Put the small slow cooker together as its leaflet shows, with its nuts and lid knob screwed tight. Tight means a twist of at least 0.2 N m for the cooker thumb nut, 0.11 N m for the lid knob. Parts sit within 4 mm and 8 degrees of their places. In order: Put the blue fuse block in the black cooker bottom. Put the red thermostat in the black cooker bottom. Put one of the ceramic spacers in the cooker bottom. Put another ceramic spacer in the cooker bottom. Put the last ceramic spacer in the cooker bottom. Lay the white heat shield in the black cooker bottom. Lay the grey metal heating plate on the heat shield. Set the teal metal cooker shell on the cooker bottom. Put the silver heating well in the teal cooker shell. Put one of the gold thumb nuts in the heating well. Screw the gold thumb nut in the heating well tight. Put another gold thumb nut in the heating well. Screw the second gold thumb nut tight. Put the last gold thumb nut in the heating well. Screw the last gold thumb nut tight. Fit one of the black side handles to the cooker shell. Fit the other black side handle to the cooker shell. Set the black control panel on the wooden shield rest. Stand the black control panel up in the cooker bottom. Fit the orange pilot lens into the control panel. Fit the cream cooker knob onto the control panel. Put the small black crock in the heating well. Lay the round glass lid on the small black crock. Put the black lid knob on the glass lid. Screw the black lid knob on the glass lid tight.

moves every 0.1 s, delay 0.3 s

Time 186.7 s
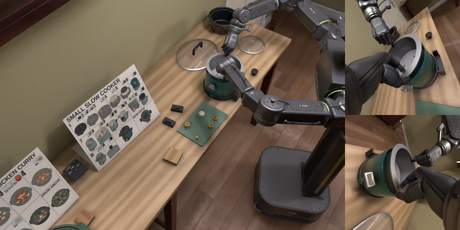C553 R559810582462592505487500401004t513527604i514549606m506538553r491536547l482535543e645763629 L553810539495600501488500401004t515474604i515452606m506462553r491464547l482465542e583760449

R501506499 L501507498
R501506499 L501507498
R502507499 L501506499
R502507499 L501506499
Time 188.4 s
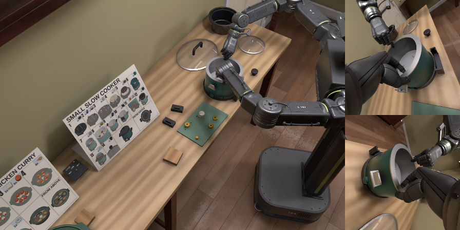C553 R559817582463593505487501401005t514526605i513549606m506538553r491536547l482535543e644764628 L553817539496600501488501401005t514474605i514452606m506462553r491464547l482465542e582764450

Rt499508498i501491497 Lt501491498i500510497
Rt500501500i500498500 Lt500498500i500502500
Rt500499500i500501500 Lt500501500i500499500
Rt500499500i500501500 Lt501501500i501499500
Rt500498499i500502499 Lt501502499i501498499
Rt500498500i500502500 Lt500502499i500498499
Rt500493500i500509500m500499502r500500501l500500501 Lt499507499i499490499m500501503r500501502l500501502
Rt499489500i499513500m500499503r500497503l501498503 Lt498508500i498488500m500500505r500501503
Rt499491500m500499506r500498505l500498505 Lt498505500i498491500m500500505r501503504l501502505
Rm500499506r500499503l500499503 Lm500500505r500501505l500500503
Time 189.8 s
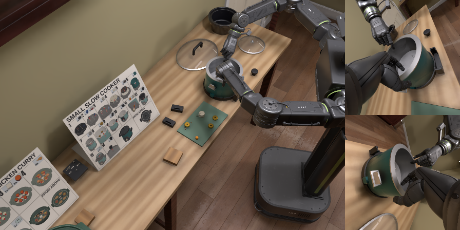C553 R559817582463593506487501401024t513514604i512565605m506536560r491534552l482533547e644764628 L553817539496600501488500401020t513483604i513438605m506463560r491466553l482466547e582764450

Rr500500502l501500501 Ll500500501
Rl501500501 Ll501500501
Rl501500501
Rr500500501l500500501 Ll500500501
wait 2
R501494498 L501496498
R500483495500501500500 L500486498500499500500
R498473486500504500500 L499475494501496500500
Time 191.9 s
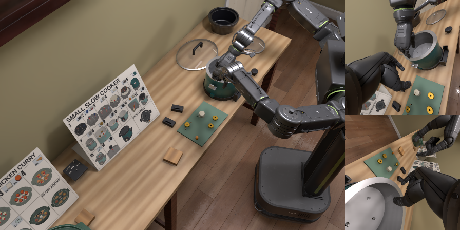C553 R549808540476595520436500423024t513514604i512565605m506536562r491534556l482533550e622741602 L545791511498600500535501406020t513483604i513438605m506463562r491466555l481466549e592747426

R495535443498524499500e465530445 L489470454500479499500e519488479
R499544447498522499500e467543449 L489470456499479499500
R503553455498519499500e472554459 L490472459499479499500
R505555466498515500500 L492475465499481499500
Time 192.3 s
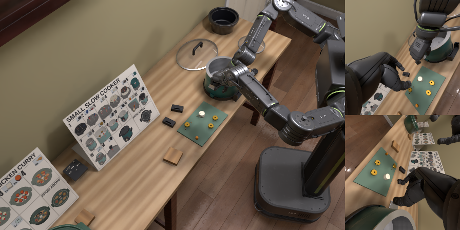C553 R546815522484596523418500443024t513514604i512565605m506536562r491534556l482533550e611743583 L542782496499600501556501417020t513483604i513438605m506463562r491466555l481466549e599744416

R506549478499510500500 L494481474499484499500
R505538488499506500500 L497487483499489500500
R504523494 L499492492
L501496497500497500500
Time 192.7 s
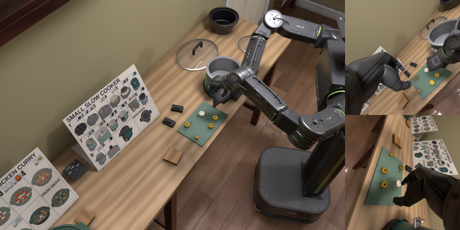C553 R547832509490596524409501459024t513514604i512565605m506536562r491534556l482533550e603758572 L538774484500600500572500431020t513483604i513438605m506463562r491466555l481466549e604740412

L501498500
hold
hold
hold
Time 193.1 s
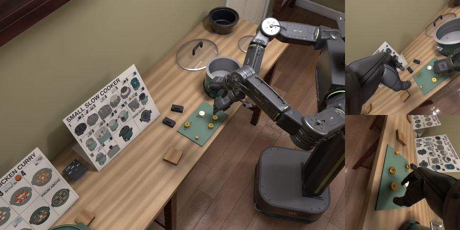C553 R548837508490597524408501461024t513514604i512565605m506536562r491534556l482533550e602762569 L538772482500600500576500435020t513483604i513438605m506463562r491466555l481466549e605740411

hold
R501499502 L502499502
R501499503 L502499503
hold
R501500503
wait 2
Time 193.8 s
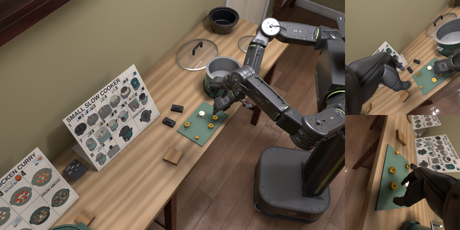C553 R548837508490597524408500461024t513514604i512565605m506536562r491534556l482533550e602763570 L538772482500600500576500435020t513483604i513438605m506463562r491466555l481466549e605740411

hold
R495504496500501501500
R490510492
R488516491
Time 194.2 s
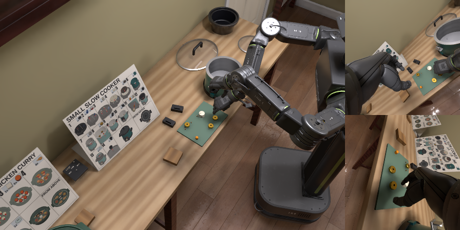C553 R548838508490597524408500461024t513514604i512565605m506536562r491534556l482533550e602763570 L538772482500600500576500435020t513483604i513438605m506463562r491466555l481466549e605740411

R490518493e497527490
R494518496
R498516499
R500511500
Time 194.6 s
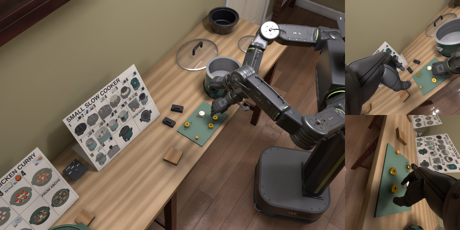C553 R544842506490597524408500462024t513514604i512565605m506536562r491534556l482533550e602767566 L538772482500600500576500435020t513483604i513438605m506463562r491466555l481466549e605740411

hold
hold
hold
hold
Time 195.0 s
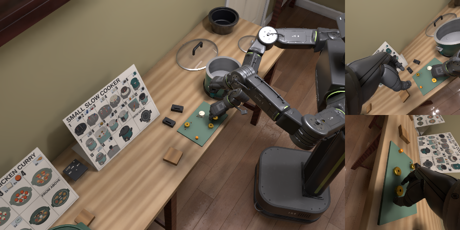C553 R543846505490597524408500462024t513514604i512565605m506536562r491534556l482533550e601772566 L538772482500600500576500435020t513483604i513438605m506463562r491466555l481466549e605740412

Rt500503500i500497500
Rt500505500i500495500
Rt500505500i500495500
Rt500505500i500495500
Rt500504500i500495500
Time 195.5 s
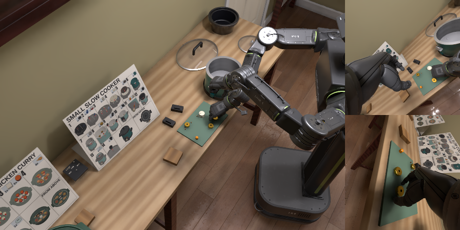C553 R543846505490597524408500462021t513516604i512563605m506536562r491534556l482533550e601772566 L538772482500600500576500435020t513483604i513438605m506463562r491466555l481466549e605740412

Rt500504500i500495500
Rt500504500i500495500
Rt500502499i501497499
Rt500507498i501493498m500500499r500500499l500500499
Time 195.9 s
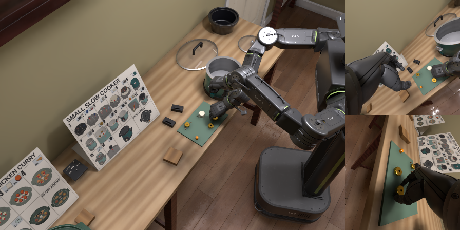C553 R543846505490597524408500462014t513520605i512558606m506536562r491534556l482533550e601772566 L538772482500600500576500435020t513483604i513438605m506463562r491466555l481466549e605740412

Rt501511497i502489497m500500497r500500497l501500498
Rt501512497i502489497
Ri502488497m500500497l501501498
Rm500500497r500500498l501500498
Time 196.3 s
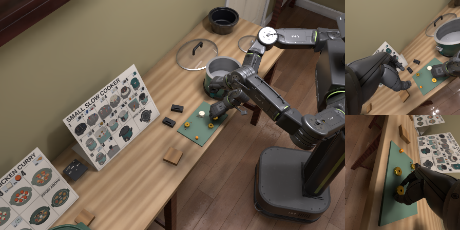C553 R543846505490597524408500462012t513521604i513556605m506537561r491534555l482533549e601772566 L538772482500600500576500435020t513483604i513438605m506463562r491466555l481466549e605740412

Rr500500498l500500498
Rm500500497r500500498l500500498
hold
Rm500500497r500500498l500500498
R501497502
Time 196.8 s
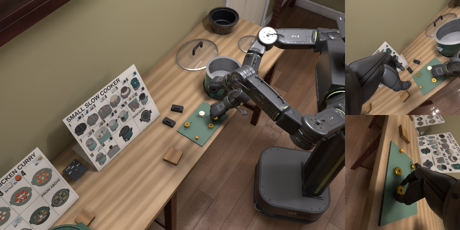C553 R543846505490597524408500462012t513522604i513555605m506537556r492533551l482533546e601772566 L538772482500600500576500435020t513483604i513438605m506463562r491466555l481466549e605740412

R501486505
R500472511500498500500m500501499r500501498l500501499
R499457522500496501500
R499447533500493500500e509465537
R499442542500491500500e514462545
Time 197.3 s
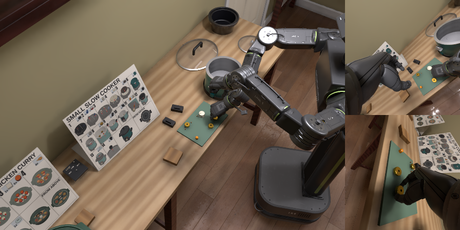C553 R543845506490597524408500461012t513522604i513555605m506537554r492533549l482533544e602770567 L538772482500600500576500435020t513483604i513438605m506463562r491466555l481466549e605740412

R499441548500488500500e519462549
R501442551500484500500
R502443551500481500500
R505447550500478500500
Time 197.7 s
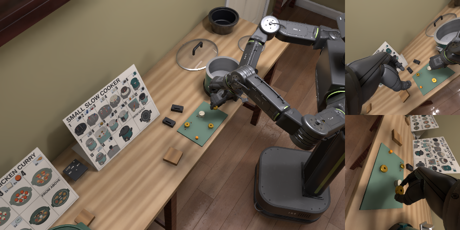C553 R542829515488596523411499455012t513522604i513555605m506538553r492534548l482534543e605759580 L538772482500600500576500435020t513483604i513438605m506463562r491466555l481466549e605740411

R507452549500476500500
R509461547500474500500
R510472547500474500500
R512486549500474500500
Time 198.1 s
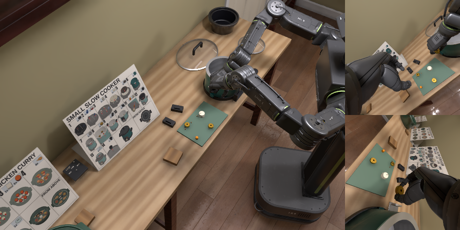C553 R543812531483596520422499438012t513522604i513555605m506538553r492534548l482534543e614752597 L538772482500600500576500435020t513483604i513438605m506463562r491466555l481466549e605740411

R513501553500475500500t502512498i501489497m500500499r500501499l500501499e526521537
R512520556500477499500
R511535556500480500500
R509550548500485500500
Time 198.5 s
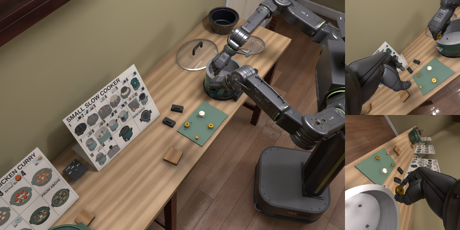C553 R545804546478596515442500418012t513522604i513555605m506538553r492534548l482534543e623755611 L538772482500600500576500435020t513483604i513438605m506463562r491466555l481466549e605740411

R507557536500490500500
R504554521e504530506
R503545510e500521501
R502529504e498512499
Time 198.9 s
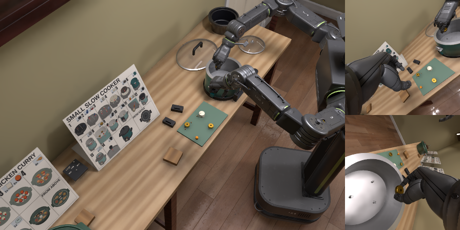C553 R548815562475596510461499408012t514522605i513556605m506538552r492535547l482535542e630766619 L538772482500600500576500435020t513483604i513438605m506463562r491466555l481466549e605740411

R502515501
Rt499511497r500501500
hold
hold
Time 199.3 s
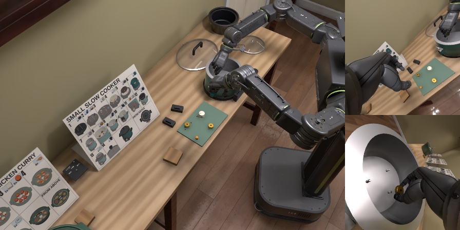C553 R549828566475596509463500407012t514522605i513556605m506538552r492535547l482535542e630771619 L538772482500600500576500435020t513483604i513438605m506463562r491466555l481466549e605740411

hold
hold
hold
R501499499
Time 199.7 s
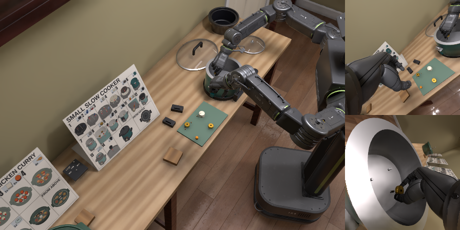C553 R549829566475596509463500407012t513522605i513556605m506538552r492536547l482535542e630771619 L538772482500600500576500435020t513483604i513438605m506463562r491466555l481466549e605740411

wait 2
R501500499
R501502499
R501504499
R501505499
R501506500500500501500
R501506500
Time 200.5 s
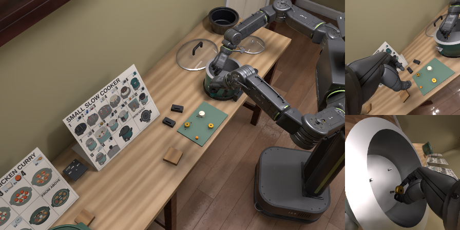C553 R549830566475596509463500407012t513522605i513556605m506538552r492536547l482535542e629772619 L538772482500600500576500435020t513483604i513438605m506463562r491466555l481466549e605740411

R501506500
R501505500
R501506499
R501506499
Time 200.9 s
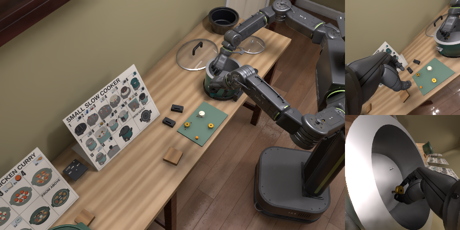C553 R548832566475596509463499407012t513522605i513556605m506538552r492536547l482535542e629773619 L538772482500600500576500435020t513483604i513438605m506463562r491466555l481466549e605740411

R501507499
R501506499
R501505499
hold
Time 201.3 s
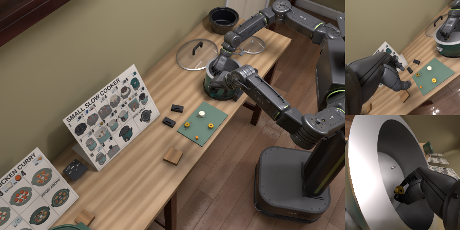C553 R548834566475596509463499407012t513522605i513555605m506538552r492536547l482535542e629774619 L538772482500600500576500435020t513483604i513438605m506463562r491466555l481466549e605740411

R501499499
hold
hold
hold
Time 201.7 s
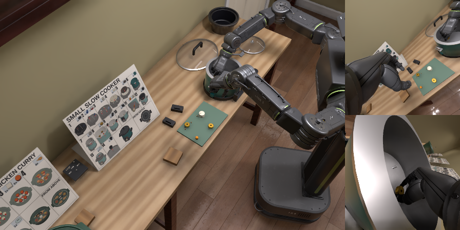C553 R549835566474596510463499407012t513521605i513555605m506538552r492536547l482535542e629774619 L538772482500600500576500435020t513483604i513438605m506463562r491466555l481466549e605740411

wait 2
Rt501513497i502487496
Rt500503499i500498499m500500501r500500501l500500501
Rt500495500i500505500m500500502r500499502
Rt497496500i503505500m500500503l500499502
Rt491499500i508502500r500499502
Rt487504500i513497500m500500502r500500502l501499502
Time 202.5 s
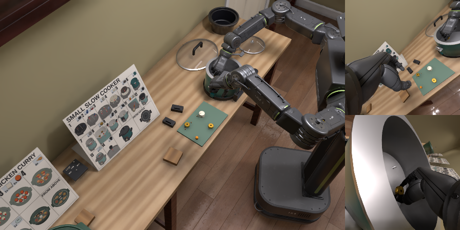C553 R549835565475596509463499407015t513519605i513556605m506537553r492536548l481535543e629774619 L538772482500600500576500435020t513483604i513438605m506463562r491466555l481466549e605740411

Rt487507500i513493500
Rt493508500i507493500
Rt502510500i499490499m500500501r500500501
Rt509513499i493487497
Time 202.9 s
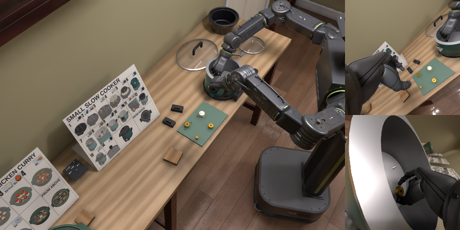C553 R548835565475596509463499407012t498521605i527554605m506537556r492535550l482534545e629774619 L538772482500600500576500435020t513483604i513438605m506463562r491466555l481466549e605740411

Rt511514499i492487496l500500501
Rt512509500i494491497m500500501
Rt512508499
Rt513509498i494492496r500500501
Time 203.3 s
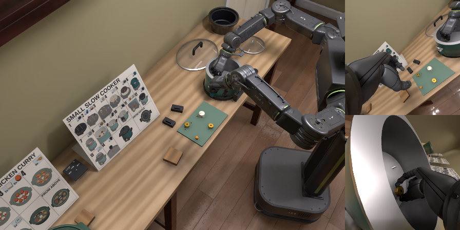C553 R548835566475596509463499407004t499526605i525548605m506537557r492535551l482534546e629774619 L538772482500600500576500435020t513483604i513438605m506463562r491466555l481466549e605740411

Rt513510497i494491495
Rt513511497i493491495
Rt512512497i494490496
Rt511513496i494489496
